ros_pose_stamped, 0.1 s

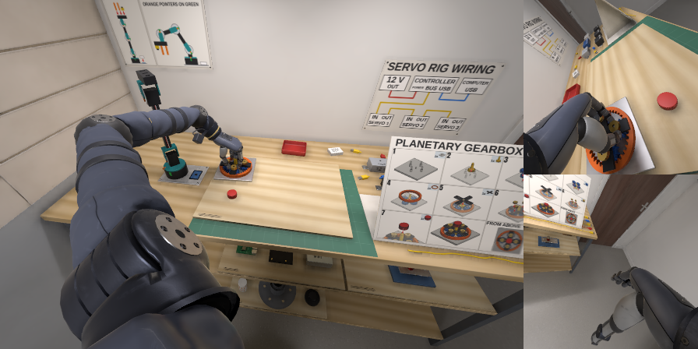R 388 -434 268, 0 0 -100, 100 0 0, 96, tips 15 -12 123, 21 106 124, 4 106 125, -13 107 122, -28 104 102. L 413 638 55, 0 0 -100, -80 59 0, 9, tips 18 -30 124, 15 -64 126, 6 -45 62, -11 -43 56, -22 -41 51. Base. Head 52 40. Camera 103 67 546, 47 60 -64, 79 -62 0
right_pose: {position: {x: 0.3883, y: -0.4341, z: 0.2681}, orientation: {x: -0.707, y: -0.707, z: 0.000, w: 0.000}}
right_gripper: {position: 0.0960}
right_thumb: {thumb_x: 0.0149, thumb_y: -0.0120, thumb_z: 0.1231}
right_index: {index_x: 0.0211, index_y: 0.1056, index_z: 0.1242}
right_middle: {middle_x: 0.0039, middle_y: 0.1062, middle_z: 0.1253}
right_ring: {ring_x: -0.0125, ring_y: 0.1067, ring_z: 0.1216}
right_little: {little_x: -0.0282, little_y: 0.1044, little_z: 0.1022}
left_pose: {position: {x: 0.4125, y: 0.6379, z: 0.0551}, orientation: {x: 0.450, y: -0.893, z: 0.002, w: 0.002}}
left_gripper: {position: 0.0088}
left_thumb: {thumb_x: 0.0181, thumb_y: -0.0304, thumb_z: 0.1239}
left_index: {index_x: 0.0151, index_y: -0.0638, index_z: 0.1257}
left_middle: {middle_x: 0.0065, middle_y: -0.0446, middle_z: 0.0624}
left_ring: {ring_x: -0.0105, ring_y: -0.0431, ring_z: 0.0557}
left_little: {little_x: -0.0218, little_y: -0.0415, little_z: 0.0509}
base: {forward: 0.0000, left: 0.0000, turn_left: 0.000}
head: {pan: 0.905, tilt: 0.696}

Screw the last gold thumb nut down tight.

right_pose: {position: {x: 0.3884, y: -0.4338, z: 0.2682}, orientation: {x: -0.707, y: -0.707, z: 0.000, w: 0.000}}
left_pose: {position: {x: 0.4126, y: 0.6384, z: 0.0550}, orientation: {x: 0.450, y: -0.893, z: 0.001, w: 0.002}}
left_gripper: {position: 0.0128}
left_thumb: {thumb_x: 0.0181, thumb_y: -0.0269, thumb_z: 0.1239}
left_index: {index_x: 0.0151, index_y: -0.0667, index_z: 0.1257}
left_middle: {middle_x: 0.0064, middle_y: -0.0447, middle_z: 0.0623}
left_ring: {ring_x: -0.0104, ring_y: -0.0427, ring_z: 0.0558}
left_little: {little_x: -0.0214, little_y: -0.0415, little_z: 0.0509}
base: {forward: -0.0001, left: 0.0000, turn_left: 0.000}
